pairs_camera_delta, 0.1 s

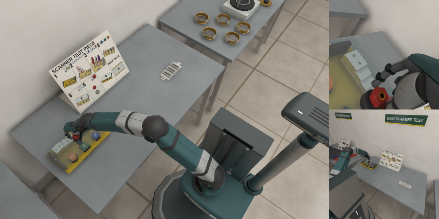R -455 135 1313, -5 53 85, -93 -34 16, 8, tips -3 30 125, 32 63 126, 6 43 68. Base. Camera 1301, 5 -53 -85

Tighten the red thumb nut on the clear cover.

position x=+0 y=+0 z=+0 grip=-8 thumb thumb_x=+9 thumb_y=+12 thumb_z=-1 index index_x=-6 index_y=-11 index_z=-3 middle middle_x=+0 middle_y=+0 middle_z=+1 | base forward=+0 left=+0 turn_left=+0.0
